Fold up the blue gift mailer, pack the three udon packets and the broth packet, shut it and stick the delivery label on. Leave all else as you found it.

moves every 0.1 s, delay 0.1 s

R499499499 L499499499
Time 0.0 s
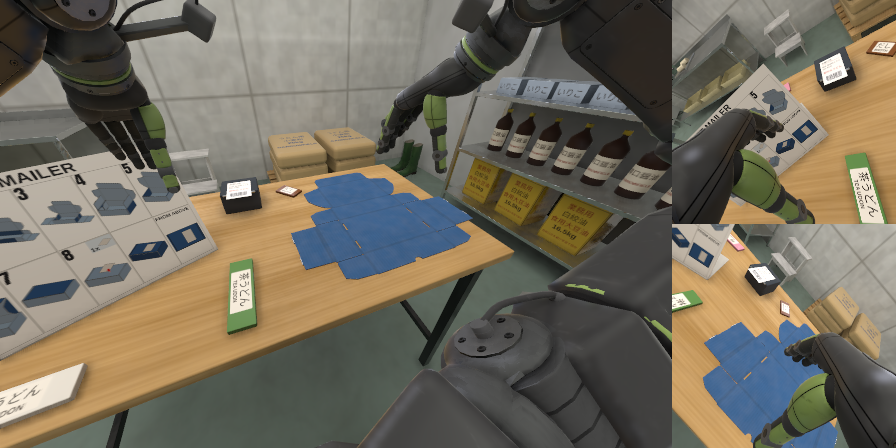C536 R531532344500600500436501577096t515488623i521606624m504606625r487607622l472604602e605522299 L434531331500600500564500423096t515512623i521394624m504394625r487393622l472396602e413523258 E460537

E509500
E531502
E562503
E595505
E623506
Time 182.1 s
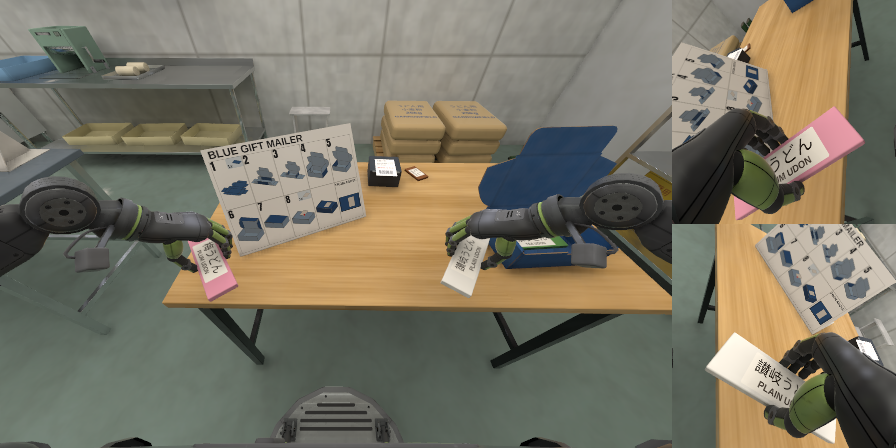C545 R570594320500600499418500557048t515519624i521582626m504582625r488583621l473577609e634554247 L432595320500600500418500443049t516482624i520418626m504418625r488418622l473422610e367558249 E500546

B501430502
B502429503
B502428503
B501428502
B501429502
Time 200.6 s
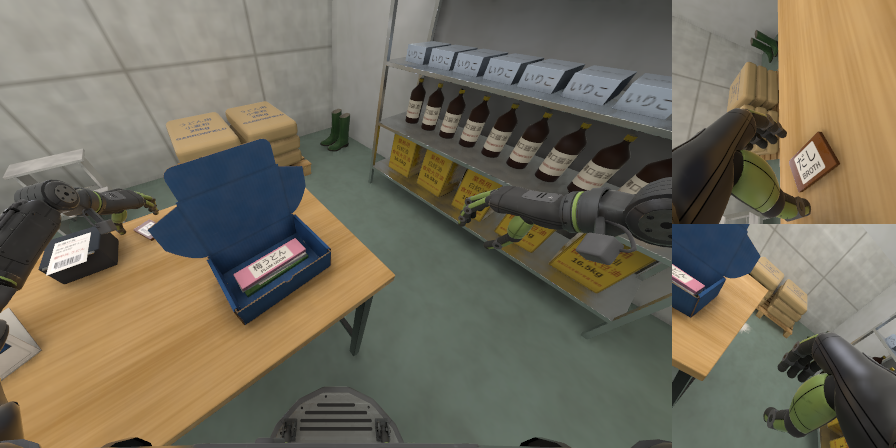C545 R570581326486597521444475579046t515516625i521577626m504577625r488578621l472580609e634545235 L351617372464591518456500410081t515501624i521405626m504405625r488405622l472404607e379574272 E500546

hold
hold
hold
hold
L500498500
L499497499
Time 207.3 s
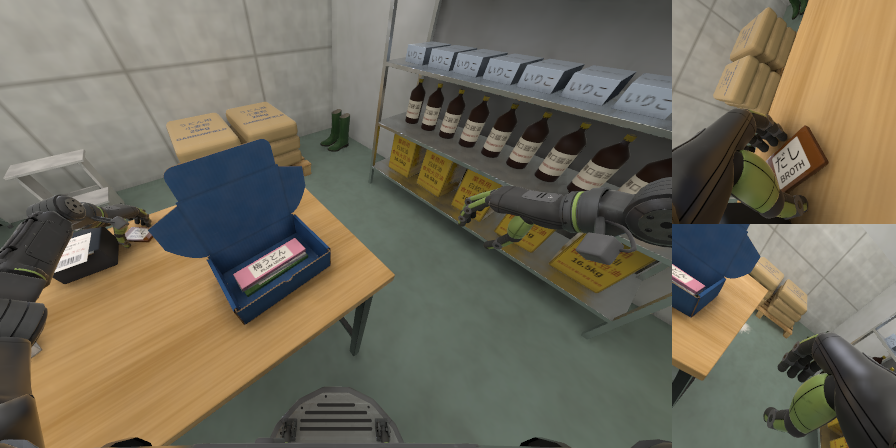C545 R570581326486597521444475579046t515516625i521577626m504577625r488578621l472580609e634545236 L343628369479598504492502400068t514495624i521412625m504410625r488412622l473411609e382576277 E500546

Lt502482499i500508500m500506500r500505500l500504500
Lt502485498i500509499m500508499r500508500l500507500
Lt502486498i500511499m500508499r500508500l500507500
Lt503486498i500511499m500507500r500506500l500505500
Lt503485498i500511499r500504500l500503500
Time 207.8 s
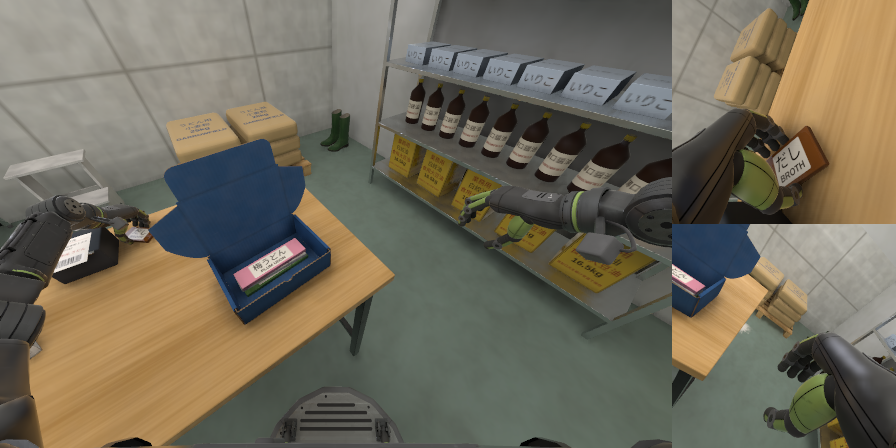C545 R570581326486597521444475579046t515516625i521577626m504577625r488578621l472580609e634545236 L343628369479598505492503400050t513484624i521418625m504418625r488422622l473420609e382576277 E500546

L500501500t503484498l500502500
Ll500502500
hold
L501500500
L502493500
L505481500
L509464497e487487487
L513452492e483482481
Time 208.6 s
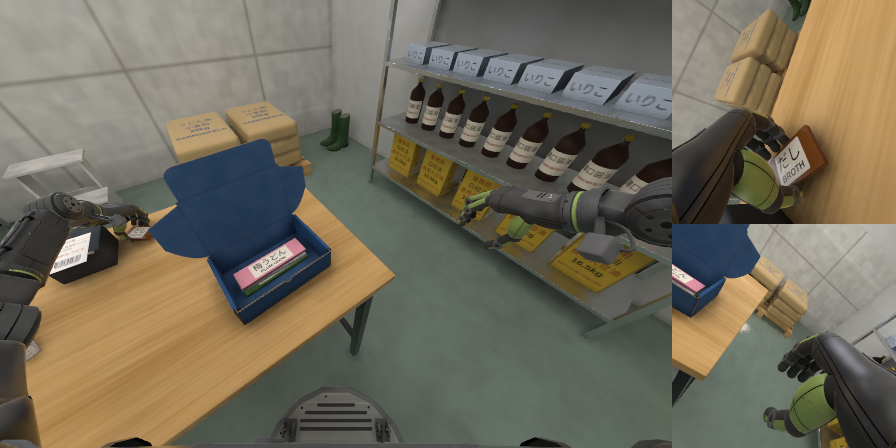C545 R570581326486597521444475579046t515516625i521577626m504577625r488578621l472580609e635545235 L344625369479598505492503400049t514484624i522419625m504420625r488425622l473423609e381575275 E500546

L517451481500500499500t501484497i499512499
L521457470
L523467461
L524475456
L526481453
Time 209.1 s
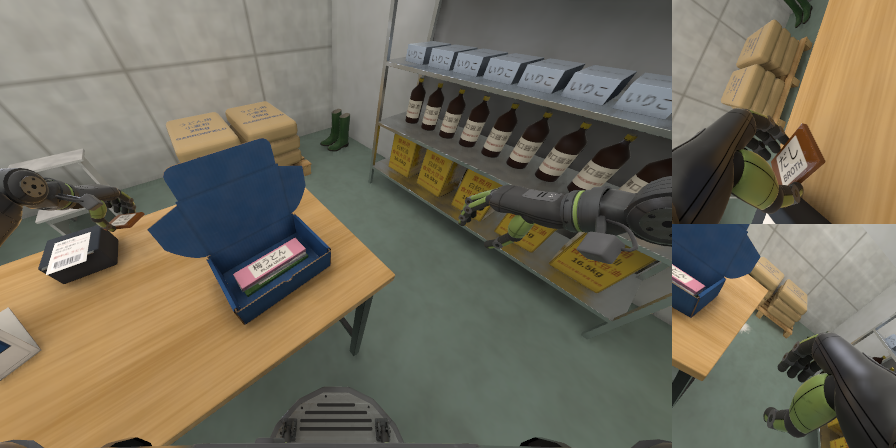C545 R570580326486597521444475579046t515516625i521577626m504577625r488578621l472580609e634545235 L354603358479598505492504400048t514482624i522418625m504421625r488425622l473423609e371565258 E500546

L528486452
L529492451
L528496452e506441460
L525497457e509456465
L520497465e510468473
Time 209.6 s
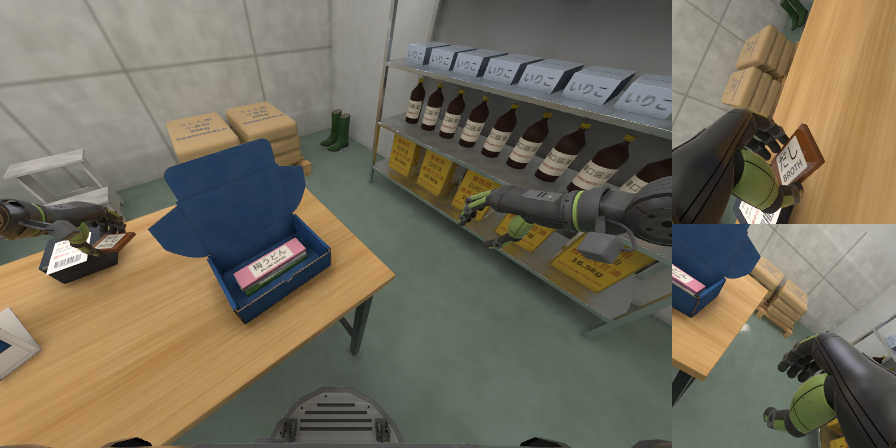C545 R570580326486597521444475579046t515516625i521577626m504577625r488578621l472580609e634545236 L368596333479598505492504400048t514482624i522418625m504421625r488425622l473423609e367536233 E500546

L512499480
L504501493
L500500500
hold
hold
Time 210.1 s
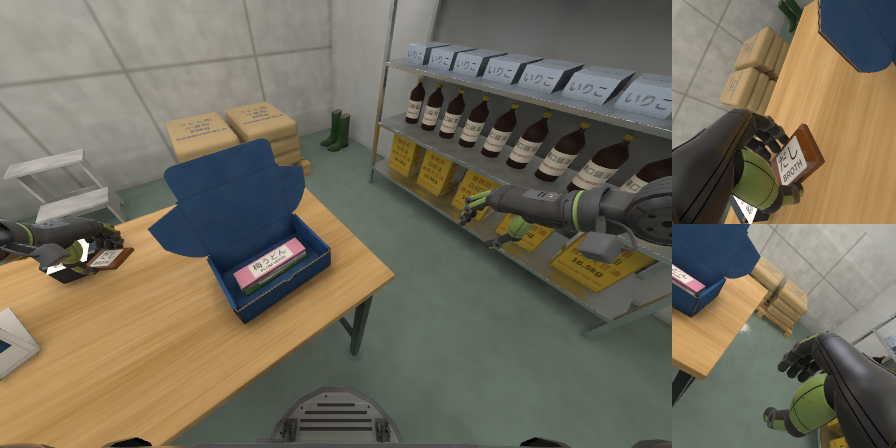C545 R570580326486597521444475579046t515516625i521577626m504577625r488578621l472580609e634545236 L373596323480598505492504400048t514482624i522418625m504421625r488425622l473423609e370527225 E500546

hold
B500499503
B500495511
B499490523
B499485536
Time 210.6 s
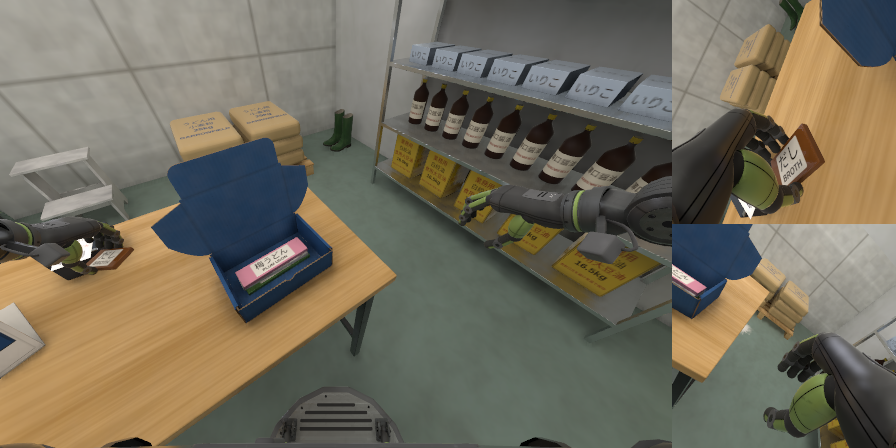C545 R570580326486597521444475579046t515516625i521577626m504577625r488578621l472580609e635545234 L374596323480598505492503400048t514482624i522418625m504421625r488425622l473423609e370527227 E500546

B499480547
B499476557
B499472565
B500470571
B500468575
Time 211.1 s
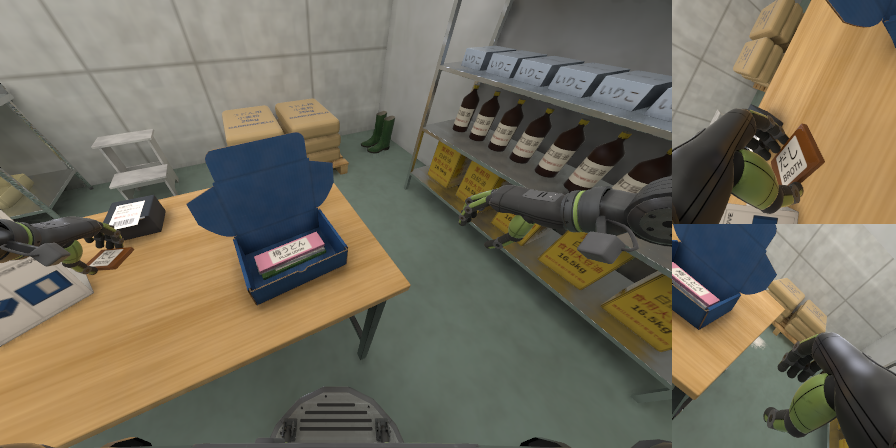C545 R570580326486597521444475579046t515516625i521577626m504577625r488578621l472580609e633545232 L374596323480598505492503400048t514482624i522418625m504421625r488425622l473423609e369527229 E500546

B500468577
B500468577
B499469574
B499471569
B499474563
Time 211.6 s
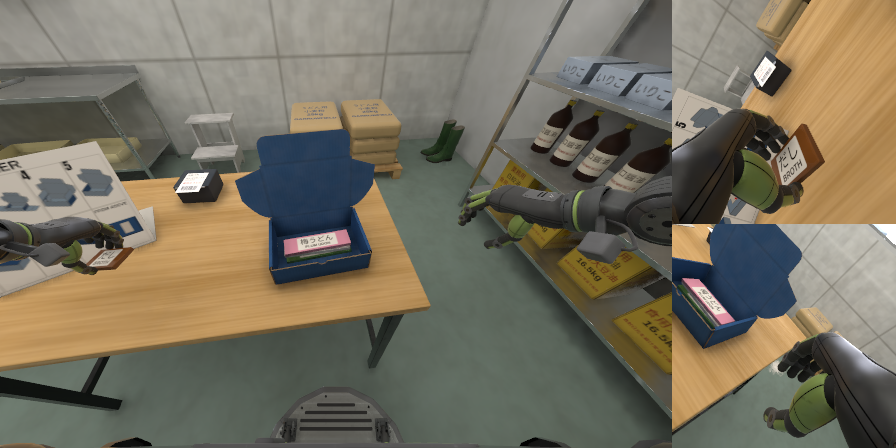C545 R570580326486597521444475579046t515516625i521577626m504577625r488578621l472580609e633545233 L373596323480598505492504400048t514482624i522418625m504421625r488425622l473423609e368527229 E500546

B500477555
B499481544
B499486533
B500491521
hold
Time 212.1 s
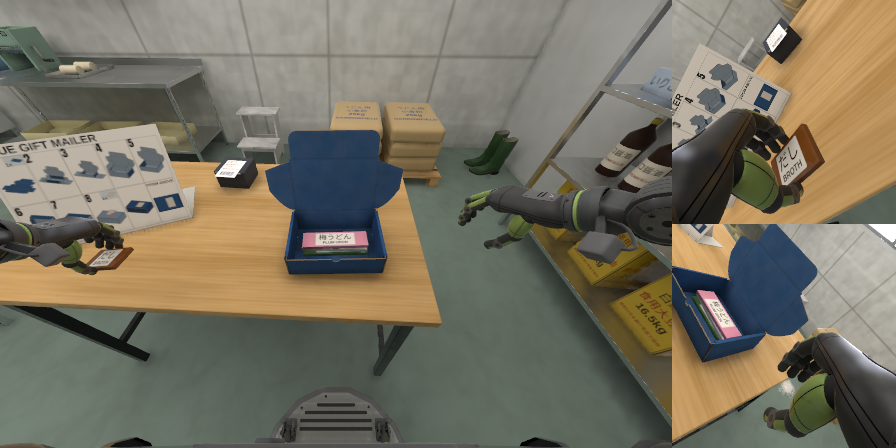C545 R570580326485597521444475579046t515516625i521577626m504577625r488578621l472580609e633545235 L373596323480598505492504400048t514482624i522418625m504421625r488425622l473423609e369527226 E500546

hold
hold
hold
hold
hold
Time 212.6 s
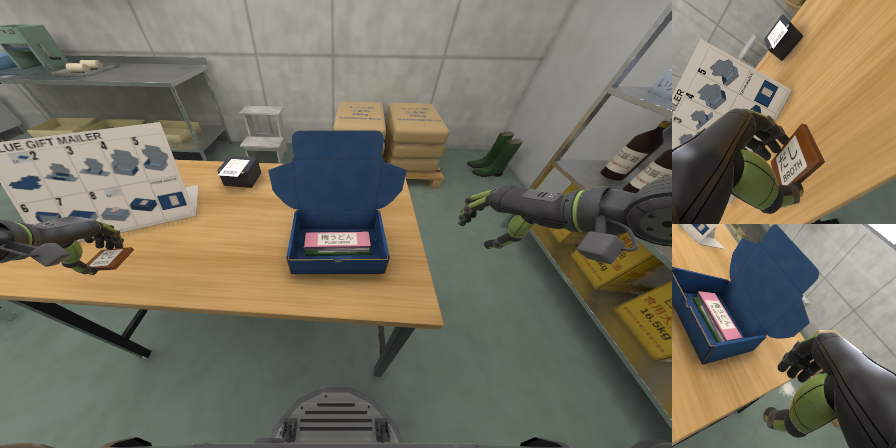C545 R570580326486597521444475579046t515516625i521577626m504577625r488578621l472580609e635545236 L373596323480598505492503400048t514482624i522418625m504421625r488425622l473423609e370527225 E500546

L519499505
L539500510500500501500
L554501513
L560500515500500501500t500485497i498513498m501503499
L563500516500500502500
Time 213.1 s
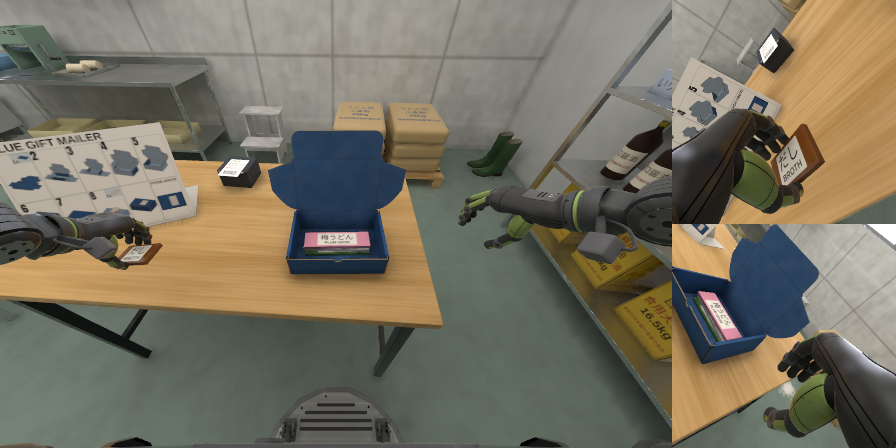C545 R570580326486597521444475579046t515516625i521577626m504577625r488578621l472580609e634545236 L391597327479598505492503400048t514482624i522418625m504421625r488425622l473423609e368534231 E500546

L562500516500499502500
L562500515e518577566
L563500515500500501500e531562570
L564500516500500502500e540547570
L564500516500500502500
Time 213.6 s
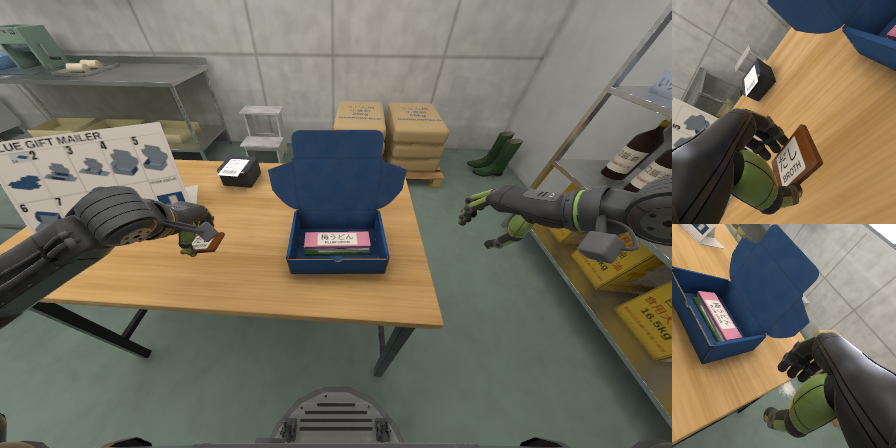C545 R570580326486597521444475579046t515516625i521577626m504577625r488578621l472580609e634545236 L425597336477597505493504400048t513483624i520418625m504421625r488425622l473423609e373571262 E500546

L564501515500499502500
L563503515500499502500
L563503516500499503500
L563503517500499503500t503484497i500512499
L562504517500498503500
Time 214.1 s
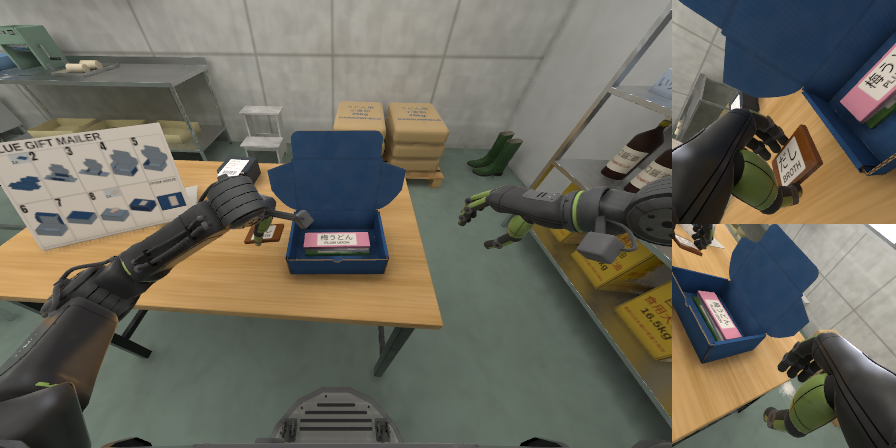C545 R570581326486597521444475579046t515516625i521577626m504577625r488578621l472580609e634545235 L459599345472596504495503400048t513483624i520418625m504421625r488425622l473423609e402584293 E500546

L562505516501498502500e560496529
L562505516501498502500e559492524
L560504516501498502500e555482521
L553504514500499502500e546472518
L543505512500499501500e536469514
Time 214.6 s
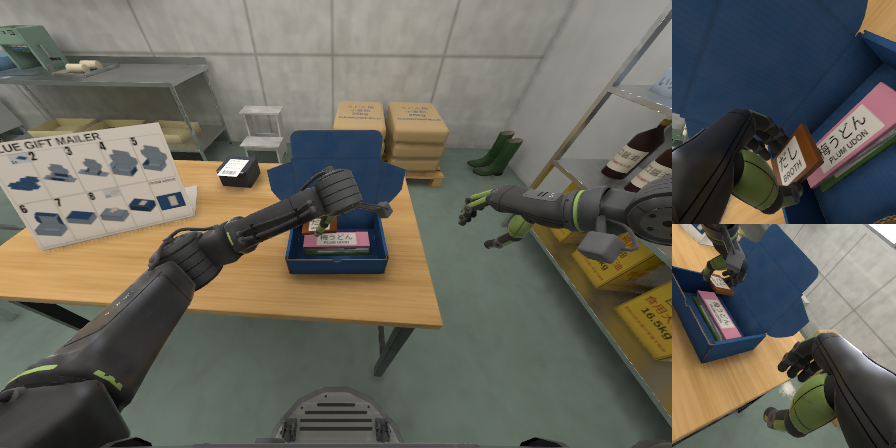C545 R570580326486597521444475579046t515516625i521577626m504577625r488578621l472580609e634545235 L492601354466594503499503400048t514482624i521418625m505421625r488425622l473423609e434580309 E500546

L524515507501499500500e518478508
L506524502e502494502
L497528499e496507498
L498525499
L499518499
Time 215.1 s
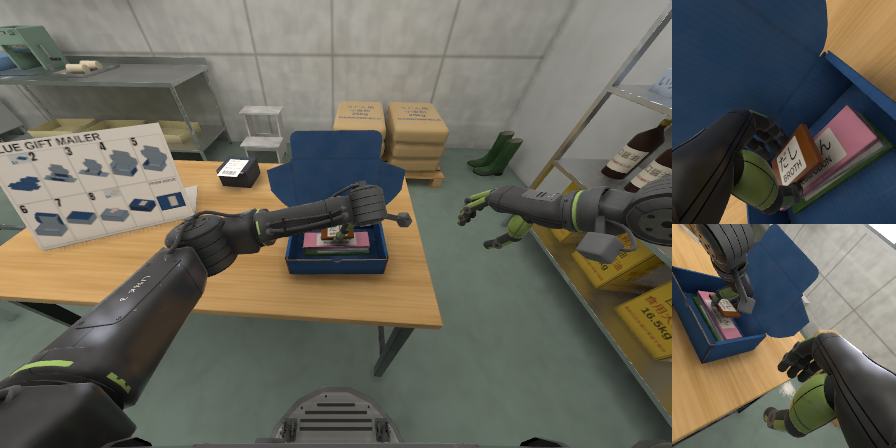C545 R569580326486597521444475579046t515516625i521577626m504577625r488578621l472580609e634545235 L500612357465594503501504400048t514482624i521418625m505421625r488425622l473423609e443573312 E500546

L500512499
L499507499
L499504499
hold
L499500499
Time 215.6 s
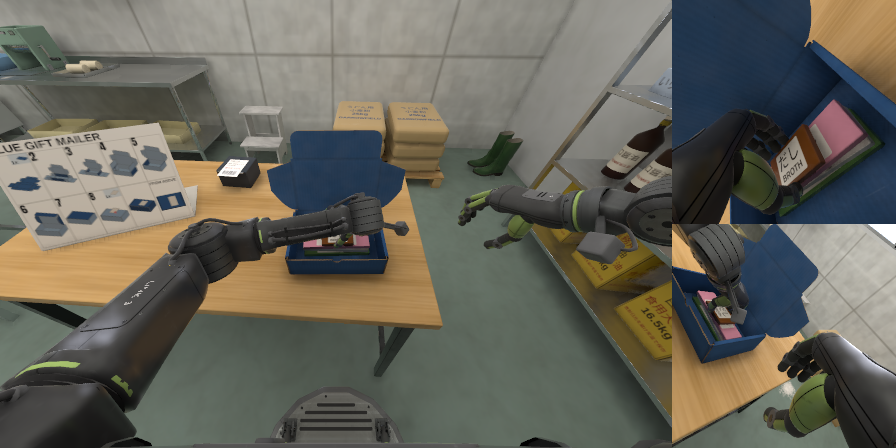C545 R570580326486597521444475579046t515516625i521577626m504577625r488578621l472580609e634545235 L500618357466594503500504400048t514482624i521418625m505421625r488425622l473423609e443576311 E500546

hold
hold
hold
hold
L498500499
hold
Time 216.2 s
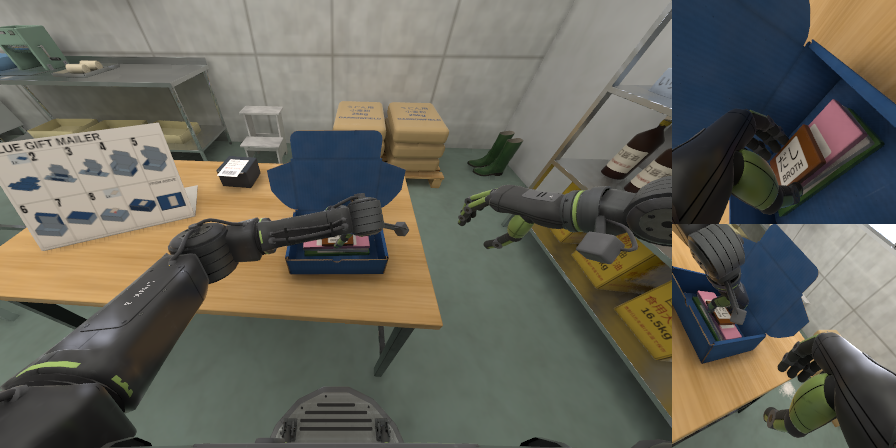C545 R570580326486597521444475579046t515516625i521577626m504577625r488578621l472580609e634545235 L500618357466594503500504400048t514482624i521418625m505421625r488425622l473423609e443576311 E500546

L498499499
L498499499
hold
Lt501489498i499510499m500502500
Lt500496500i500503500m500501500
Lt500501500i500499500m500499500r500499500l500499500
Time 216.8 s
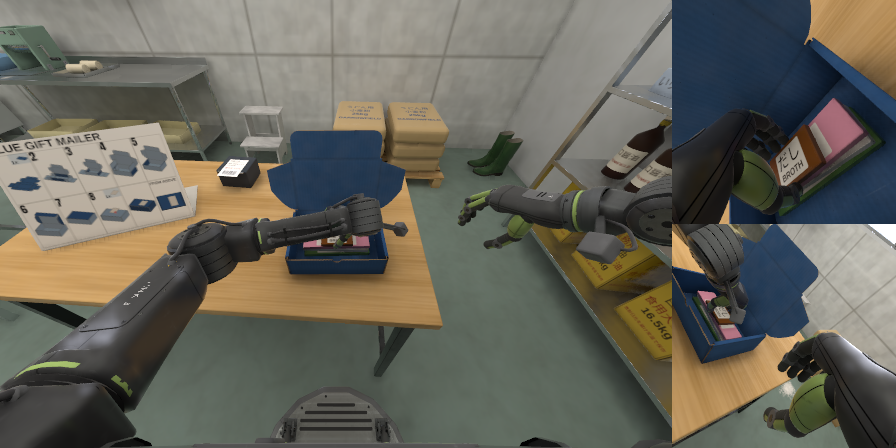C545 R570580326485597521444475579046t515516625i521577626m504577625r488578621l472580609e634545235 L500618357466594503500504400049t514483624i521418625m505421625r488425622l473423609e442577311 E500546

Lt500503500i500497500m500496500r500496500l500496500
Lt500505500i500495500m500494500r500494500l500494500
Lt501514500i500489500m500488501r500486500l500488500
Lt501511500i500494500m500493500
Lt501507500i500499500m500496500
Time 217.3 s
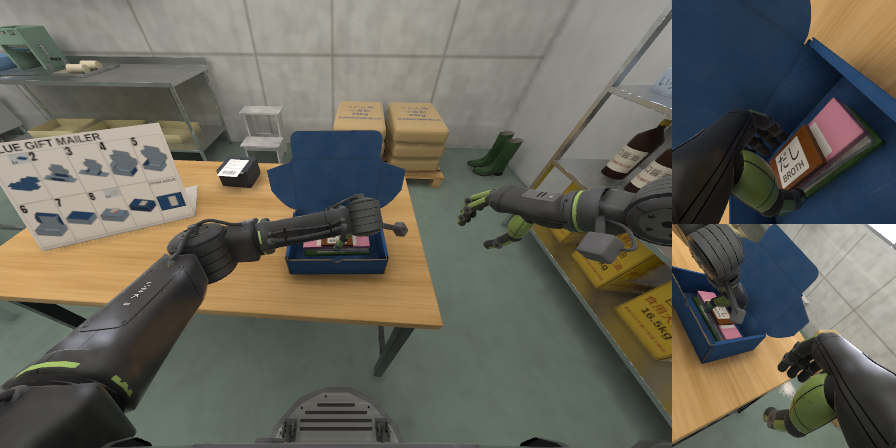C545 R570580326485597521444475579046t515516625i521577626m504577625r488578621l472580609e634545235 L500618357466594503500504400068t514493624i521408626m505412625r488414622l472412609e442577311 E500546

Li500503500l500498499
hold
Ll500498499
hold
hold
L497479497500500494500
